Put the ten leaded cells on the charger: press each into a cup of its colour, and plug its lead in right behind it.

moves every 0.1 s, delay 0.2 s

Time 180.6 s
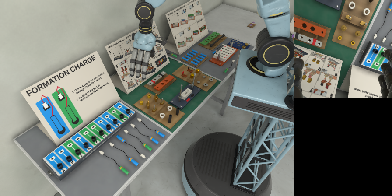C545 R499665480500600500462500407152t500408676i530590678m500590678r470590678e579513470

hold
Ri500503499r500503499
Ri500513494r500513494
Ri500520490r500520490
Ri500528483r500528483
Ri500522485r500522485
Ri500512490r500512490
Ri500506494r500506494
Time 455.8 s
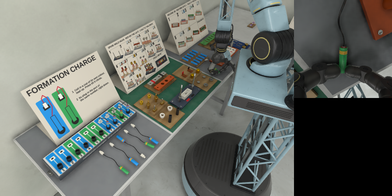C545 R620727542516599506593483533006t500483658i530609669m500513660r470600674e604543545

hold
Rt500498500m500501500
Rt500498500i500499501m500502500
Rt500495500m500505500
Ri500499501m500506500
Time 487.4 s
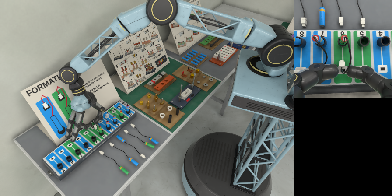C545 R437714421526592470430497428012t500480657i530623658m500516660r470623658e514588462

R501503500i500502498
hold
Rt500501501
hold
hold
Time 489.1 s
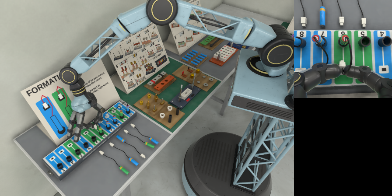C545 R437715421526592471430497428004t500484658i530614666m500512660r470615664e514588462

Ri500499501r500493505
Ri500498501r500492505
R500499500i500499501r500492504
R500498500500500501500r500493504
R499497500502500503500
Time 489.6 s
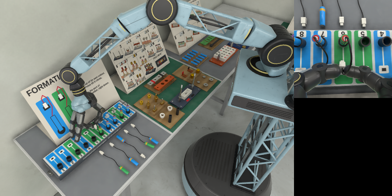C545 R437715421526592471430497428004t500484658i530608670m500512660r470604671e514588462

R499497500505499506500
R498496499507498509500
R499497499508497510500
R499497501509497510500
R499498501510497511500
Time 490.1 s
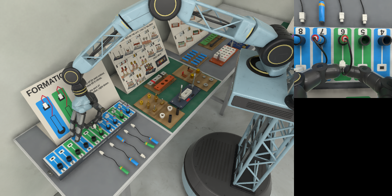C545 R436713421516597480433495426004t500484658i530610669m500512660r470600674e517579458

R498498500510497511500
R499498500510497511500
R499499501509498510500
R499499500507498508500
R499500499505498506500
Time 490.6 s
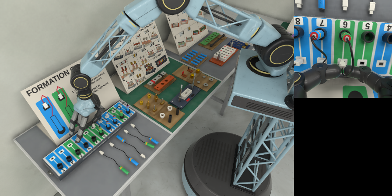C545 R435713422496600498437496422004t500484658i530610669m500512660r470600674e522569446

R500501499504499504500
R500501500
R500501499
R500502500
hold
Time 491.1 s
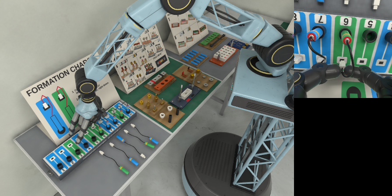C545 R435713421492600502438497421004t500484658i530610669m500512660r470600674e524566441

hold
hold
R500500501
R501500502
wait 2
R500501500
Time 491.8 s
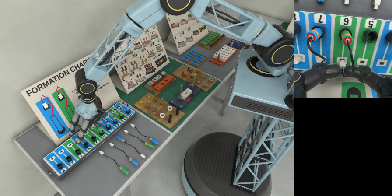C545 R435714422492600502438497421004t500484658i530610669m500512660r470600674e524567441

hold
R500501500
hold
hold
Rt500506497m500491496r500501500
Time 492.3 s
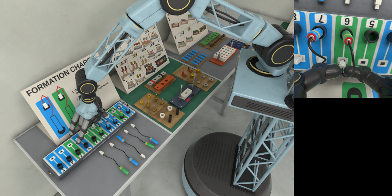C545 R435714422492600502438497421004t500484658i530610669m500512660r470600674e523567441

R500501500t500508495i500501499m500488493r500499500
R500502499i500499500r500497501
Rm500487493r500496502
R501502500i500501499r500497502
hold
hold
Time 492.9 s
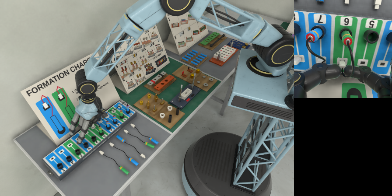C545 R435715422492600502438497421004t500484658i530603673m500512661r470597675e523567440

R500503500
R500504500499500499500
R501505500498500499500r500498500
R501505501498500499500
R501505500498500499500
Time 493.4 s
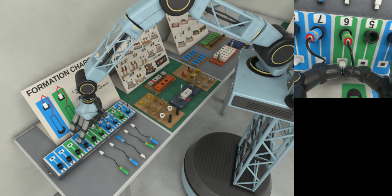C545 R435715422492600501438496421004t500484658i530603673m500512660r470595676e523568442

R501506500498500498500
R501507501
R501508501499500499500
R501507500498500499500
R501507500
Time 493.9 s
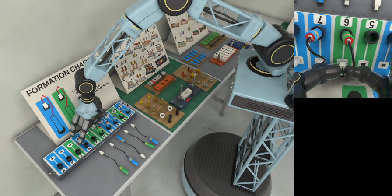C545 R435716422494600499438496421004t500484658i530603673m500512660r470594676e522569444

hold
hold
R501505500
R501504500
R501502500
R501501500499500500500
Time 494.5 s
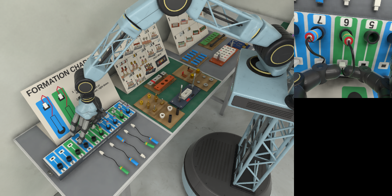C545 R435716422495600498438495422004t500484658i530603673m500512660r470594676e522570445

R501499501
R501498501
hold
R500499501
hold
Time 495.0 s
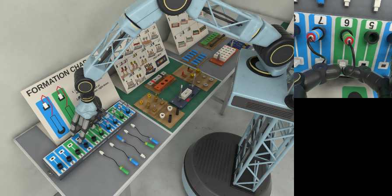C545 R435716422496600497438495421004t500484658i530603673m500512661r470594676e522569445

hold
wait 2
R500499501
hold
hold
Rt500507496i500503498m500489493r500504499
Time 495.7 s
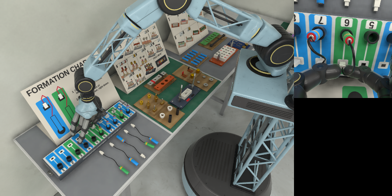C545 R435716422495600497438495422004t500485658i530603673m500512661r470594676e522569446

Rt500501498i500513491m500497496r500515493
Rt500494499i500520485m500506498r500520488
Rt500491500i500518487m500510499r500523484
Rt500491501m500511501r500516489
Rt500492501i500505496m500506501r500512491
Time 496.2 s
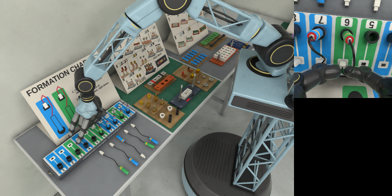C545 R435715422495600497438495422011t500481657i530617664m500516659r470613666e522569446

Rt500494501i500505495
Rt500495501
hold
Rt500496501i500503497
Ri500503497
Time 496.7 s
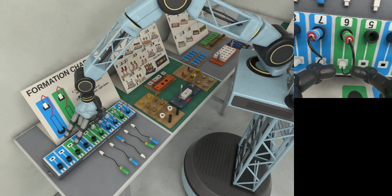C545 R435715422495600497438495422023t500475657i530621661m500522660r470625657e522569446

Rt500497502i500503497
Rt500498502i500503497
Ri500503497
Rt500499501i500503497
Rt500499501i500506494
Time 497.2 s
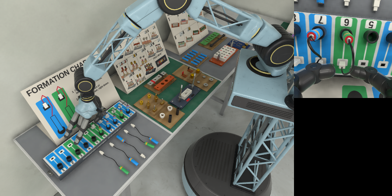C545 R435715422495600497438495422024t500475658i530617663m500522660r470625657e522569446

hold
Rt500500501
hold
R500498500
R500493500
R499484500
R499474500
R498468498t500501499
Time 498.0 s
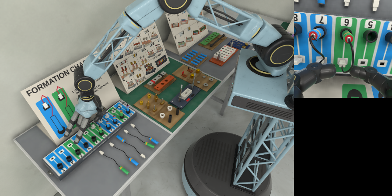C545 R435712422495600497438495422023t500475659i530619662m500522660r470625657e523567446

R497467496500501499500
R496468493500502498500
R494469491500502498500
R495474491500502498500
R497481492
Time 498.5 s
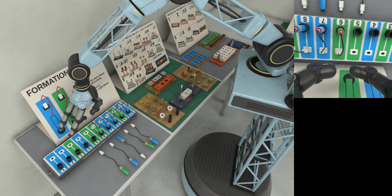C545 R433695419497600497436496423023t500476658i530619662m500522660r470625657e527559445

R499489495
hold
hold
hold
hold
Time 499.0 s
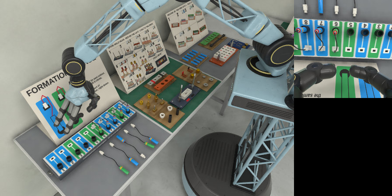C545 R432690417498600497436496424022t500476658i530619662m500522660r470625657e528558444

hold
R500500499
hold
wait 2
R500500501500501500500
R500500502
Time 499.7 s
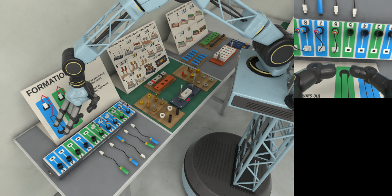C545 R432690417498600497436496424022t500476658i530619662m500522660r470625657e528558444

R500500502 B500500501
R500499502 B500500502
R500499502 B500500503
R500500502 B500500504
R499500504 B500500505
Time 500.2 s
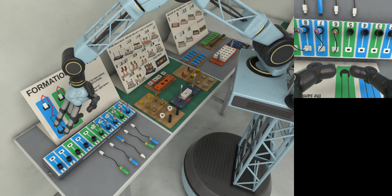C545 R432690417498600497435496424022t500476658i530619662m500522660r470625657e528558444

R499500506500501500500 B500500506
R499500507 B500500507
R499500509500501500500 B500500508
R499499511500502500500 B500500508
R498499512 B500500509
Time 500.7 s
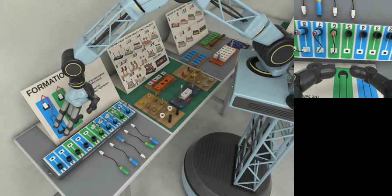C545 R432690415498600497436496423022t500476658i530619662m500522660r470625657e528558443

R498500513500502500500 B500500510
R498501514 B500500511
R498500515500502500500 B500500511
R498499516500502500500 B500500512
R497499518500503500500e501500504 B500500513
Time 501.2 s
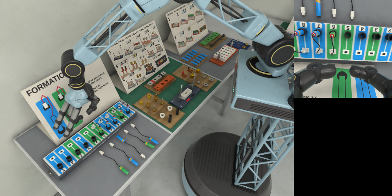C545 R433690414498600497436496423022t500476658i530619662m500522660r470625657e528558442

R497500519 B500500514
R497500519501502500500 B500500515
R497500521501503500500 B500500515
R497500522500503500500 B500500516
R497500525500503500500 B500500517
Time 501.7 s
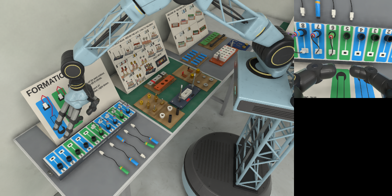C545 R433690413498600498437497423022t500476658i530619662m500522660r470625657e528558439

R496500526500504500500 B500500517
R496500525500504500500 B500500518
R496500527500503500500 B500500519
R496499527500503500500 B500500519
R496499529500504500500 B500500519
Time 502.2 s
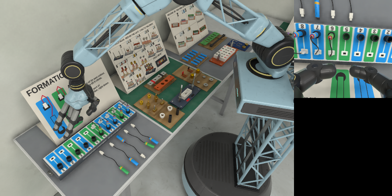C545 R433690412498600497437497422022t500476658i530619662m500522660r470625657e529557438

R495500530500504500500 B500500520
R495500530500504500500 B500500521
R495500531500504500500 B500500522
R495500531500504500500 B500500522
R495500533500504500500 B500500522
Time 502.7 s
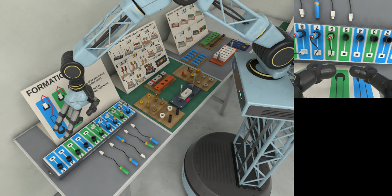C545 R433690411498600497437496422022t500476658i530619662m500522660r470625657e529557436

R495500534500505500500 B500500522
R495499535500505500500 B500500523
R494499535500505500500 B500500524
R494500535500505500500 B500500524
R494500536500505500500 B500500524
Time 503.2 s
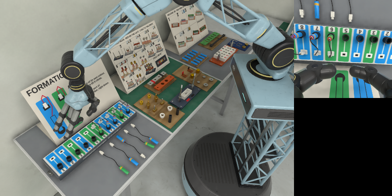C545 R433690411498600497437496422022t500476658i530619662m500522660r470625657e529557435

R494500538501505500500 B500500525
R494499538501504500500 B500500525
R494500537500504500500 B500500525
R494500538500505500500 B500500525
R494500539500506500500 B500500525
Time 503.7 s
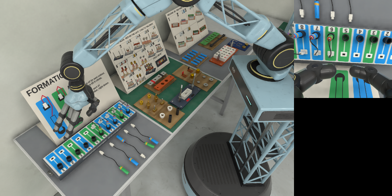C545 R433690411498600497438497422022t500476658i530619662m500522660r470625657e529557433

R494499539500506500500 B500500526
R494499539500505500500 B500500526
R494500539500505500500 B500500526
R494500540500505500500 B500500526
R494500540500505500500 B500500526
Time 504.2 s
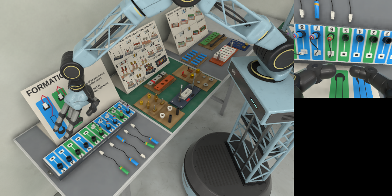C545 R433690411498600497437497422022t500476658i530619662m500522660r470625657e529556432

R494500541500505500500 B500500526
R494500540500505500500 B500500526
R494500540500506500500 B500500525
R493500540500506500500 B500500525
R494500540500505500500 B500500526
